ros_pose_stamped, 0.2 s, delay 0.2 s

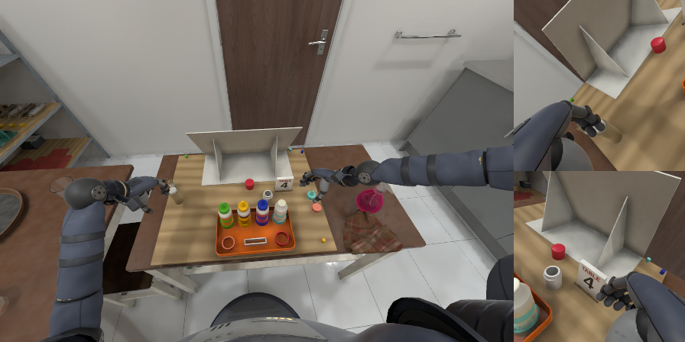R 492 -236 115, -16 37 -92, 95 32 -4, 65, tips 15 9 125, 21 88 125, 4 88 125, -13 89 121, -27 90 109. L 479 298 151, 0 -1 -100, -92 39 0, 59, tips 15 -10 124, 24 -84 125, 6 -84 125, -10 -41 67, -22 -39 60. Base. Camera 126 -7 702, 63 -6 -77, -9 -100 0
right_pose: {position: {x: 0.4921, y: -0.2364, z: 0.1147}, orientation: {x: -0.575, y: -0.793, z: -0.103, w: 0.176}}
right_gripper: {position: 0.0645}
right_thumb: {thumb_x: 0.0152, thumb_y: 0.0086, thumb_z: 0.1245}
right_index: {index_x: 0.0208, index_y: 0.0883, index_z: 0.1254}
right_middle: {middle_x: 0.0042, middle_y: 0.0878, middle_z: 0.1255}
right_ring: {ring_x: -0.0127, ring_y: 0.0892, ring_z: 0.1213}
right_little: {little_x: -0.0273, little_y: 0.0901, little_z: 0.1089}
left_pose: {position: {x: 0.4794, y: 0.2979, z: 0.1510}, orientation: {x: 0.550, y: -0.835, z: 0.003, w: 0.001}}
left_gripper: {position: 0.0592}
left_thumb: {thumb_x: 0.0147, thumb_y: -0.0095, thumb_z: 0.1242}
left_index: {index_x: 0.0239, index_y: -0.0836, index_z: 0.1253}
left_middle: {middle_x: 0.0063, middle_y: -0.0839, middle_z: 0.1254}
left_ring: {ring_x: -0.0102, ring_y: -0.0406, ring_z: 0.0666}
left_little: {little_x: -0.0217, little_y: -0.0386, little_z: 0.0597}
base: {forward: 0.0000, left: 0.0000, turn_left: 0.000}

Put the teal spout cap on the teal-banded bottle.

right_pose: {position: {x: 0.5162, y: -0.2601, z: 0.1002}, orientation: {x: -0.465, y: -0.882, z: -0.038, w: 0.069}}
right_gripper: {position: 0.0545}
right_thumb: {thumb_x: 0.0152, thumb_y: 0.0163, thumb_z: 0.1244}
right_index: {index_x: 0.0208, index_y: 0.0824, index_z: 0.1253}
right_middle: {middle_x: 0.0042, middle_y: 0.0838, middle_z: 0.1255}
right_ring: {ring_x: -0.0127, ring_y: 0.0825, ring_z: 0.1213}
right_little: {little_x: -0.0272, little_y: 0.0841, little_z: 0.1089}
left_pose: {position: {x: 0.4795, y: 0.2983, z: 0.1510}, orientation: {x: 0.550, y: -0.835, z: 0.003, w: 0.001}}
left_gripper: {position: 0.0593}
left_thumb: {thumb_x: 0.0150, thumb_y: -0.0100, thumb_z: 0.1243}
left_index: {index_x: 0.0238, index_y: -0.0838, index_z: 0.1253}
left_middle: {middle_x: 0.0063, middle_y: -0.0841, middle_z: 0.1255}
left_ring: {ring_x: -0.0103, ring_y: -0.0406, ring_z: 0.0665}
left_little: {little_x: -0.0214, little_y: -0.0386, little_z: 0.0598}
base: {forward: -0.0002, left: 0.0000, turn_left: 0.000}
